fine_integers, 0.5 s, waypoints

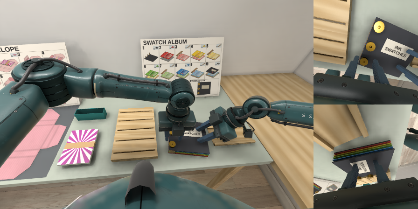R 375 -202 44, 11 57 -81, -98 18 -1, 40. L 360 -89 66, 0 0 -100, -4 -100 0, 36. Base. Head -5 45. Camera 110 -7 491, 70 -6 -71, -8 -100 0
37523,-20152,4443,-16682,20049,5297,4033,35985,-8899,6585,-31395,683,-70,3636,0,0,0,-849,7860

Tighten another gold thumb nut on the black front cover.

37479,-20252,3921,-16747,20074,5232,4027,37821,-9245,6519,-27621,-14891,-30,3636,2,0,0,-838,7856
